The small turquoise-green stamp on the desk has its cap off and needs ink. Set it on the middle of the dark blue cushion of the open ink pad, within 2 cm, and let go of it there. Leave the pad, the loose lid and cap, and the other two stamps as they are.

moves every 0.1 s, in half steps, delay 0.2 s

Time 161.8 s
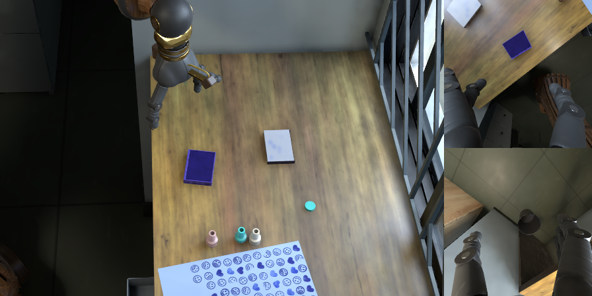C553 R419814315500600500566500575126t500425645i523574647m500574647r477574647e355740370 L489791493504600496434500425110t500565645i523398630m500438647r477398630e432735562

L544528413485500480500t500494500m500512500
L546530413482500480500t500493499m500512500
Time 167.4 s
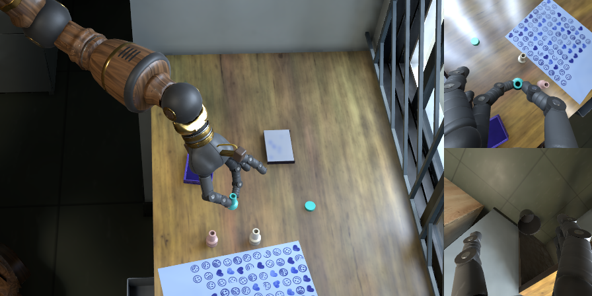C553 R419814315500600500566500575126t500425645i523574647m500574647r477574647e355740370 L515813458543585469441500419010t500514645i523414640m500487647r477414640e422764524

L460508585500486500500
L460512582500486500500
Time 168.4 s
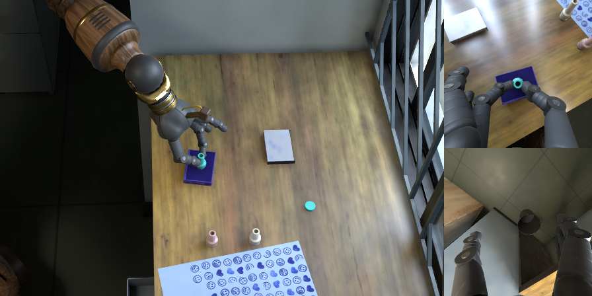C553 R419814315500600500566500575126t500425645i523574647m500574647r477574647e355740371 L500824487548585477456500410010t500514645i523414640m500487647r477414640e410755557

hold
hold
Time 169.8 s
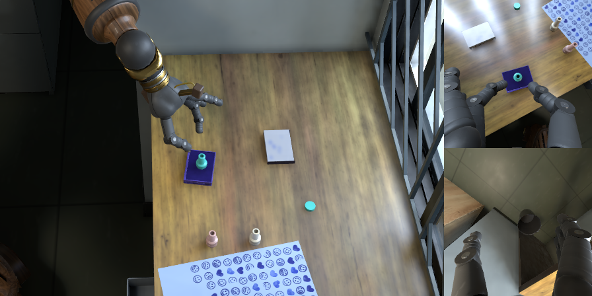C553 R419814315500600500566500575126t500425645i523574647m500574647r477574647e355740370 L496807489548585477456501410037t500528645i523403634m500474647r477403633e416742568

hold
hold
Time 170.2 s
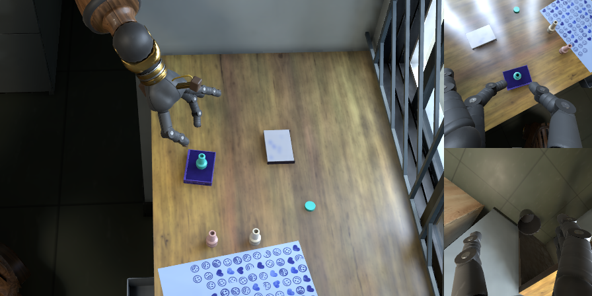C553 R419814315500600500566500575126t500425645i523574647m500574647r477574647e355740371 L495804489548585477456500410038t500528645i523398629m500473647r477398629e419736571

hold
hold
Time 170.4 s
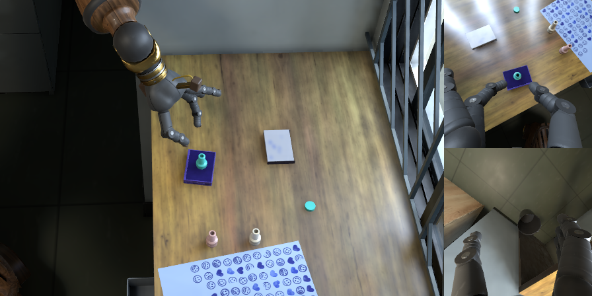C553 R419814315500600500566500575126t500425645i523574647m500574647r477574647e355740371 L495804490548585477456500410038t500529645i523398629m500473647r477398629e419736571

hold
hold
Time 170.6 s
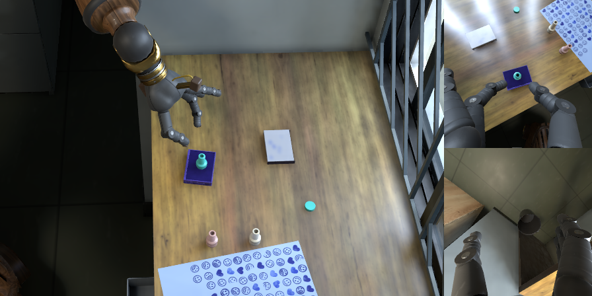C553 R419814315500600500566500575126t500425645i523574647m500574647r477574647e355740371 L495804490548585477456500410038t500529645i523398629m500473647r477398629e419736571

hold
hold
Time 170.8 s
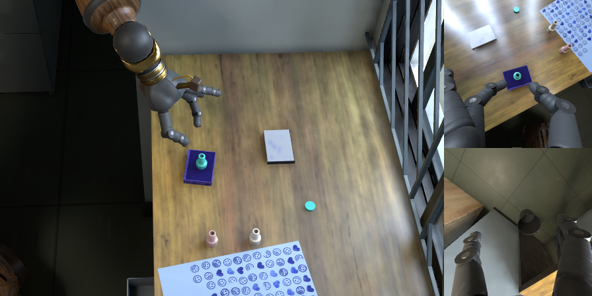C553 R419814315500600500566500575126t500425645i523574647m500574647r477574647e355740371 L495804490548585477456500410038t500529645i523398629m500473647r477398629e419736571

done
